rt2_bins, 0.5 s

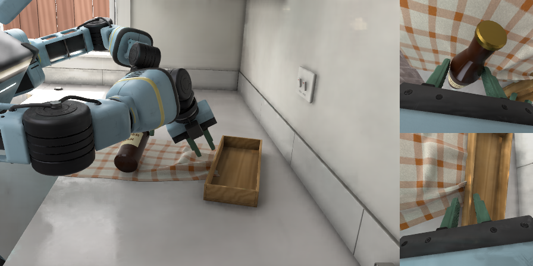R 650 -9 77, 43 35 -83, 88 6 48, 28. L 478 109 77, -5 -38 -92, 99 -12 0, 62. Base. Camera 550 -903 433, 9 94 -33, 100 -8 6

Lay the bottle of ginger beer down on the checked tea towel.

0 113 123 121 121 147 128 190 129 141 100 130 128 128 134 128 128 128
